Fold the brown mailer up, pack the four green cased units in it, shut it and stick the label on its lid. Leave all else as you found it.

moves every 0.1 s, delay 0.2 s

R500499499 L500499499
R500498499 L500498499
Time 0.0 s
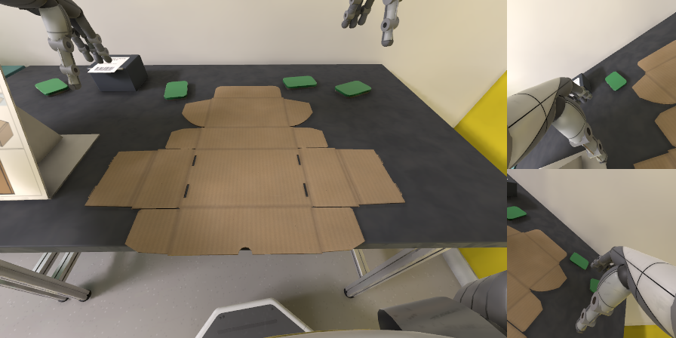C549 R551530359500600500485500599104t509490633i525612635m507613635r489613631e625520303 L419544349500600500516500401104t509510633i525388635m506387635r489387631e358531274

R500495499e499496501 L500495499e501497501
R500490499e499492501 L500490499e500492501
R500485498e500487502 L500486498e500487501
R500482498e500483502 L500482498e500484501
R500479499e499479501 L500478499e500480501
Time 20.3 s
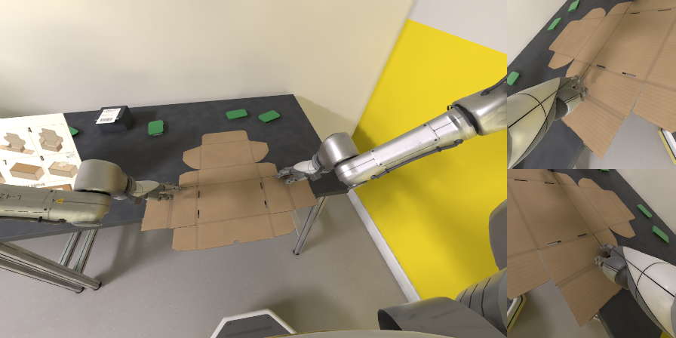C549 R540649349511596475438526574039t530605601i529655604m504666609r481653610e615538319 L421649329497596474467474409040t530395601i529345604m505334610r482347609e356543274

R513482510500499500500e505485493 L509479498500501500500
R513484517502495502500m500499501r499503496e504487494 L524483496504501499500m499500500
R510493522504491505500m501502497e499493499 L539496494508500498500m498499499
R506502528506488507500m501503496r499506493 L549506494510500498500m498498498
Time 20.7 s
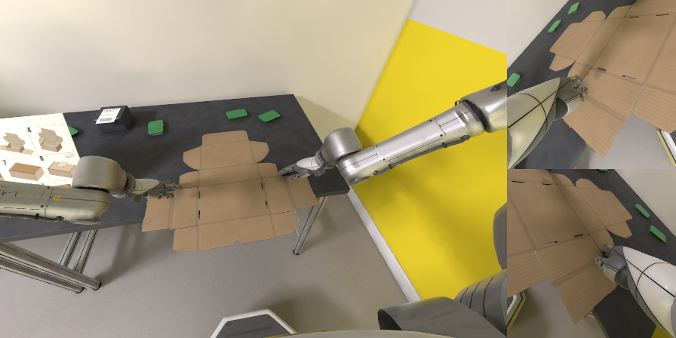C549 R543646351511596475438526574037t530605601i529655604m504663614r482651612e617535316 L423645328497596473467474409039t530395601i529345604m507336612r482347609e357540273

R504508531507486509500e496502505 L553510494511500498500e513542523
R503511532507485510500 L556511493511501497500e518547525
R504511531508486510500r500499500 L556510493512501497500e522549525
R504510531508486510500 L555510492512500497500e527550525
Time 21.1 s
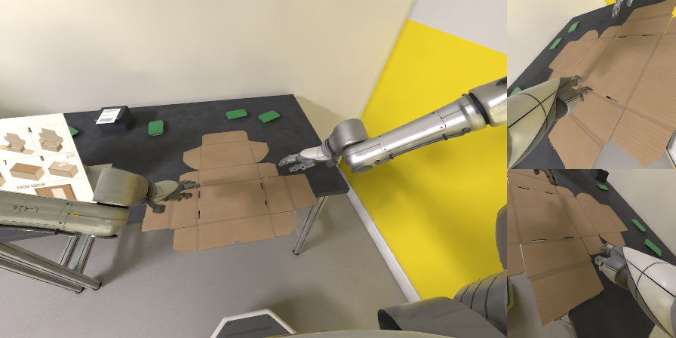C549 R546646363505599484424514564039t530605601i529655604m505665610r481654609e616534317 L441646327499599486466487407040t530395601i529345604m505334610r482347609e359553280

R505511531508485510500r500499500e477513519 L554511491512500497500e532549525
R503510532509485510500r500506493e481523517 L552511492511501497500
R504512530508485509500e488535513 L548512494510501498500
R504512531508486509500e492542509 L535513495508500499500
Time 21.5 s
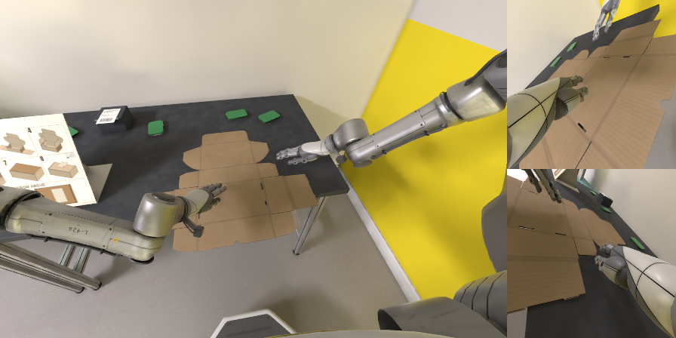C549 R547651377492600495411495546039t530605601i529655604m505665610r481650613e608536324 L465650325503600503466504406040t530395601i529345604m505334610r482347609e370573291

R503512529507486509500 L521515496505500499500
R499512521505490508500r500499500e489545507 L509516497503501499500
R493511513504494505500e493539503 L502516499504500500500
R493509506502497502500r500499500e495527500 L499513499507500501500
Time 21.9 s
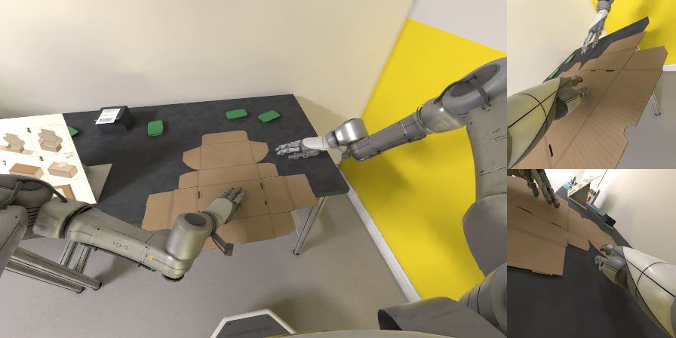C549 R547656391479598503405479524039t530605601i529655604m505665610r481654609e602551328 L480656323505599514466515407040t530395601i529345604m505334610r482347609e382588296

R494504502501499501500r499506493 L499509499510500501500
R497502499 L499509500511500501500
R498500499r499506493 L499509501511500502500t499503503
L499510501511501503500t499504505
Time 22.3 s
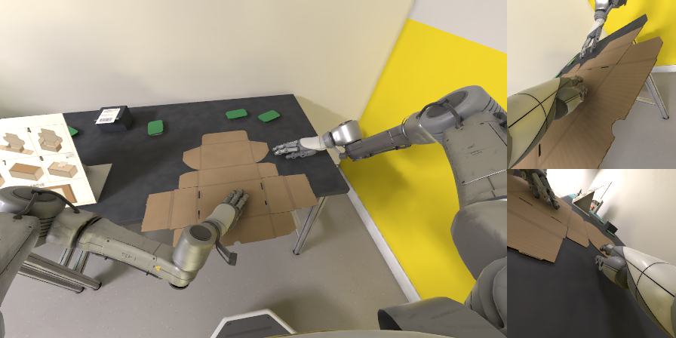C549 R545660395474597504405474517039t530605601i529655604m505665610r482650612e601561329 L481661324504597524466524409038t531393598i529345604m505334610r482347609e385595294

Rr500499500 L499509501511501503500
L499507500t498506508
Rr500499500
Rr499505493 L499502499500500501500t498507509
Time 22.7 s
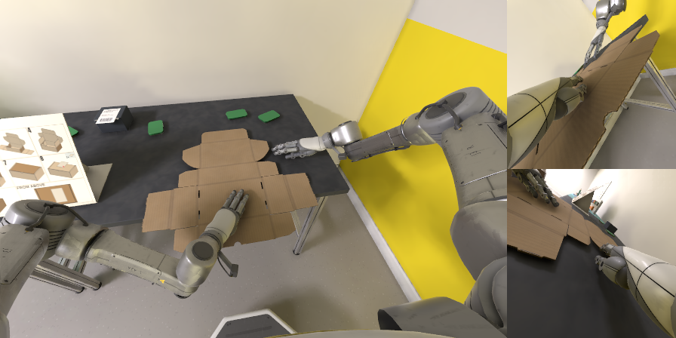C549 R545660395474596504405474517039t530605601i529655604m505665610r481653610e601562329 L480664326502592540465538415036t532391596i529345604m505334610r482347609e386602291

Lr499497496
Lr500501500
Lr499497496
Lt498509510
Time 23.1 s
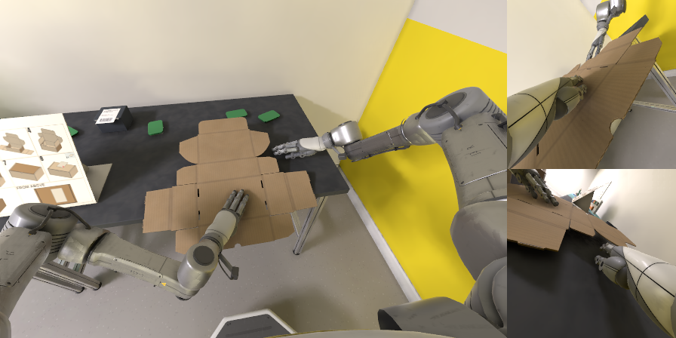C549 R545660395474596504405474517039t530605601i529655604m505665610r481652611e601562329 L481664326502591542465540415037t531392597i529345604m505334610r482347609e387603290

Lt497510511r499495493
R498498499 Lt497510512r500496495
Lt498508510
Lt498508509r500497495
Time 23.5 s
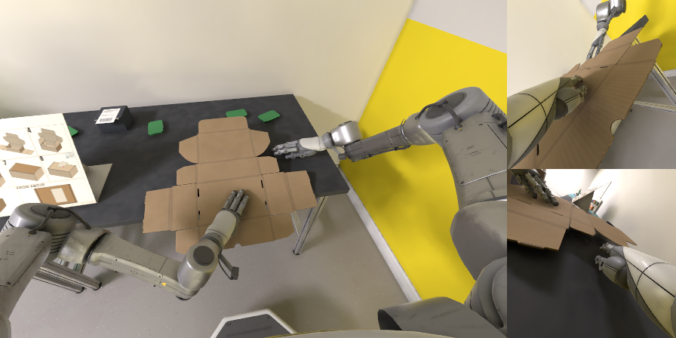C549 R545660395474596504405474517039t530605601i529655604m505665610r481653610e601562329 L481664326502591542465540416038t531394598i529345604m505334610r481346609e387603290

L498503499t498509510r500497495
Lr500497494
R492498498 Lr500497494
R480497497 Lt498509510r500498496
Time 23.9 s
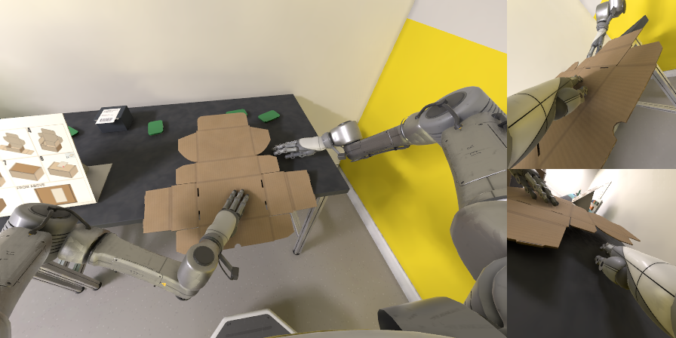C549 R545660395474596504405474517039t530605601i529655604m505665610r481653610e601562329 L481664326502590543465540416039t531394599i529345604m505334610r481346608e387603290

R470496497 Lt498509510r500499500
R467496497 Lm500501501r500500502
R468495497 Lm500502502
R470495497 Lr500501501
